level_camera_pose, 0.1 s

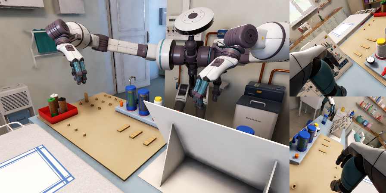R -330 248 844, 0 100 0, 63 0 -77, 55, tips 21 21 153, 30 96 155, 6 95 155. L 232 280 624, -1 100 1, 82 0 57, 74, tips 22 -11 154, 30 -105 155, 6 -105 155. Base. Camera 479, -1 38 92, 100 2 0
R418562461500600500563500423055t500500500i500500500m500500500 L558570406499600501582500557074t500500500i500500500m500500500 B500500500

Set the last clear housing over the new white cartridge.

Rt500499500 L566571400500600500578500563074
